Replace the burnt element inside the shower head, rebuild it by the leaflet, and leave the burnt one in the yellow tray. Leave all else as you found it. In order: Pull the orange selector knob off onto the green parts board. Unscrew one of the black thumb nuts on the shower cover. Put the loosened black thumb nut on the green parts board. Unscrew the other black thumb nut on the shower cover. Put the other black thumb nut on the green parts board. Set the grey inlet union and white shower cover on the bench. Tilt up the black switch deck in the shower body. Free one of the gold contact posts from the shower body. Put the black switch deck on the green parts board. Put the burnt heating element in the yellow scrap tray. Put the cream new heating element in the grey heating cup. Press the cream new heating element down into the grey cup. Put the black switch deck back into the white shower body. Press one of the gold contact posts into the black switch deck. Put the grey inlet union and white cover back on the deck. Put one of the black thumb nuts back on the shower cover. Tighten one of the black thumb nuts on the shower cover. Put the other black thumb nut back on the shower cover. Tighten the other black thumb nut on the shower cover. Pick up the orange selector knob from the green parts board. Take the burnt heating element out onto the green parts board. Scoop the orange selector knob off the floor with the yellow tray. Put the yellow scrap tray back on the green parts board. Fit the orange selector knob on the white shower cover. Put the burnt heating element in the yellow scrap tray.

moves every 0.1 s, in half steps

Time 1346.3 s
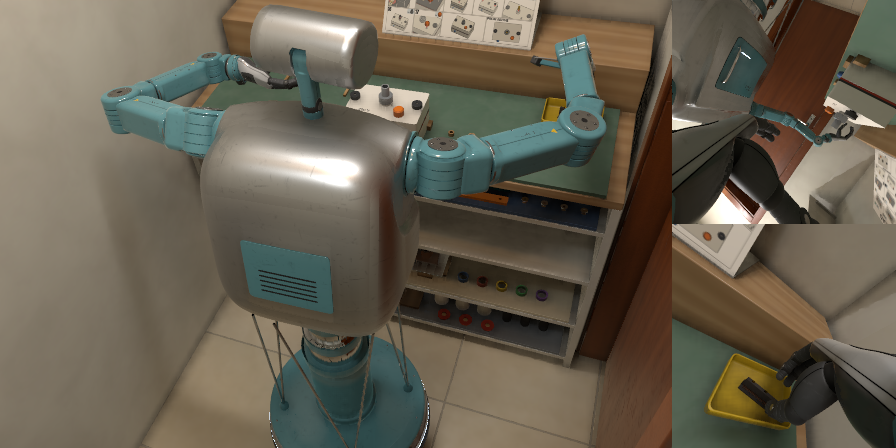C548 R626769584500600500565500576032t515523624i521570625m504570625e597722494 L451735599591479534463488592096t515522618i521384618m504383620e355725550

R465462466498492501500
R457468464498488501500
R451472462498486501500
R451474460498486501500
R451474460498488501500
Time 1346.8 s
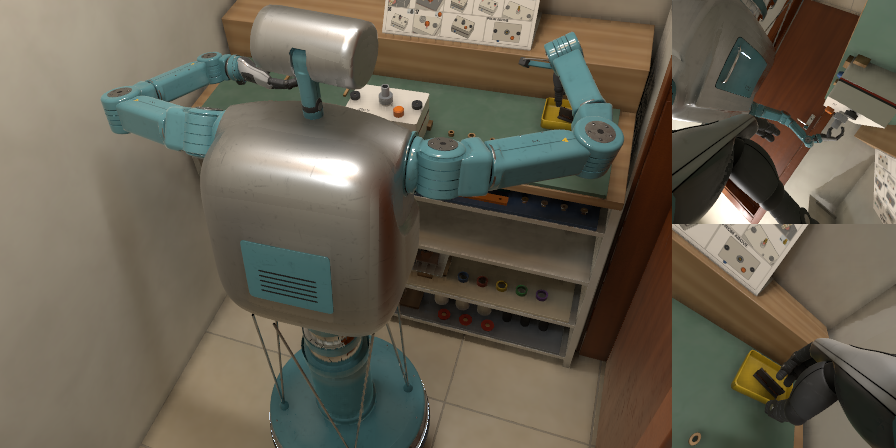C548 R614761574501600500556500583032t515523624i521570625m504570625e601719482 L451735599591479534463488592096t515522618i521384618m504383620e355725550

R449474461499488503500
R450472463499486503500e509480460
R451470462498486501500
R453472461498486501500
R452472464500488500500
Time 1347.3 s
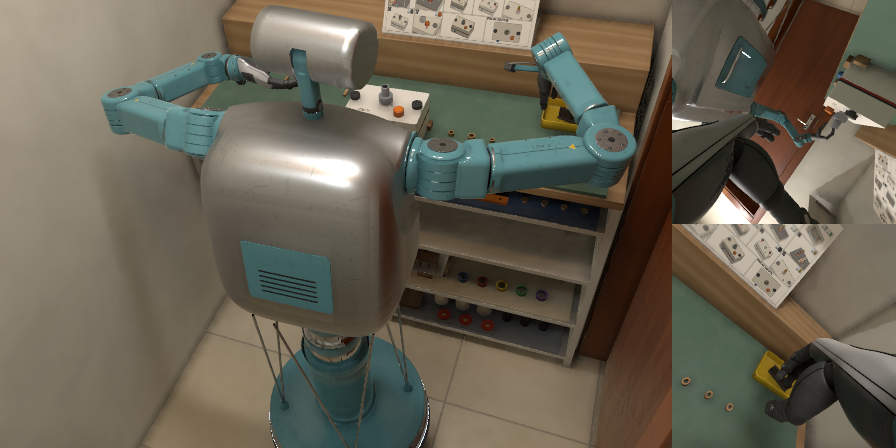C548 R602753564501600499546500589032t515523624i521570625m504570625e603715472 L451735599591479534463488592096t515522618i521384618m504383620e355725550

R457474468500488500500
R464478473499490503500
R476486483499492503500
R489494492
hold
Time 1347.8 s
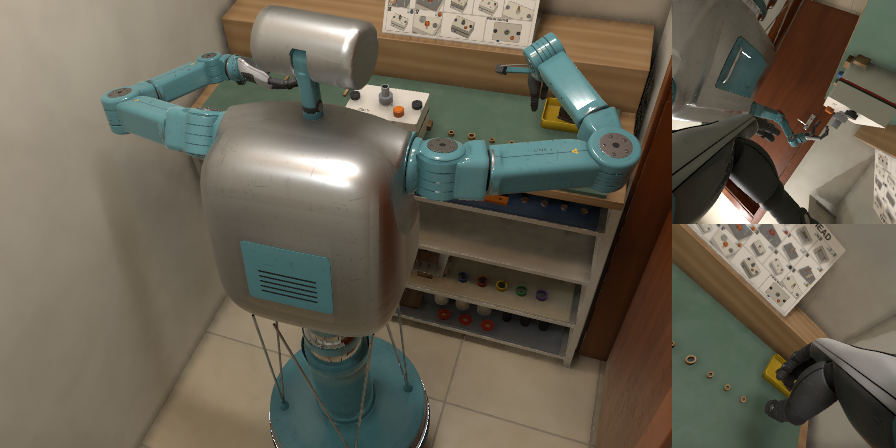C548 R595749559500600500540500592032t515523624i521570625m504570625e603713467 L451735599591479534463488592096t515522618i521384618m504383620e355725550

hold
hold
hold
hold
hold
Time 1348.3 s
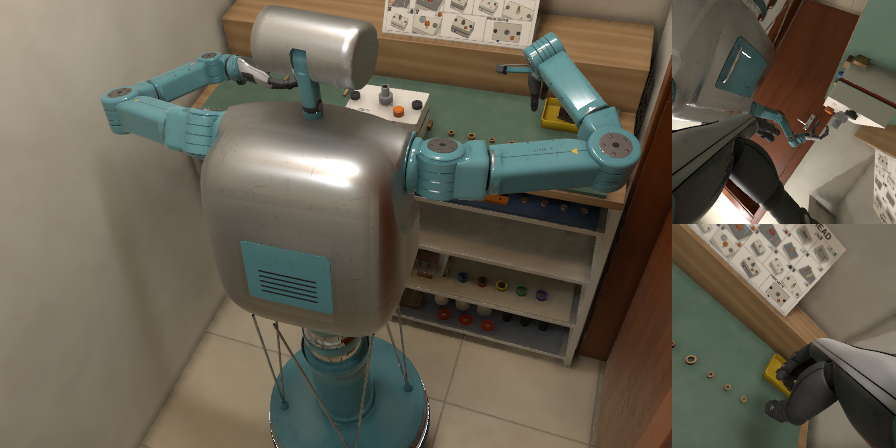C548 R595749559500600499540501592032t515523624i521570625m504570625e603713467 L451735599591479534463488592096t515522618i521384618m504383620e355725550

hold
hold
hold
hold
hold
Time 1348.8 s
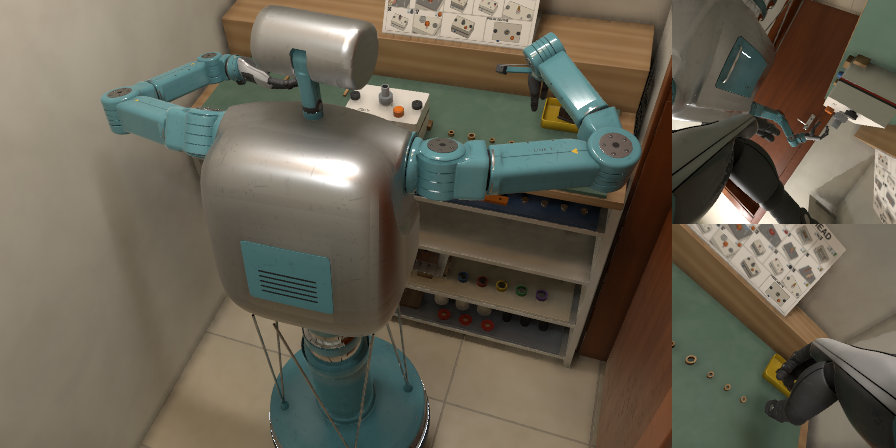C548 R595749559500600499540501592032t515523624i521570625m504570625e603713467 L451735599591479534463488592096t515522618i521384618m504383620e355725550

done
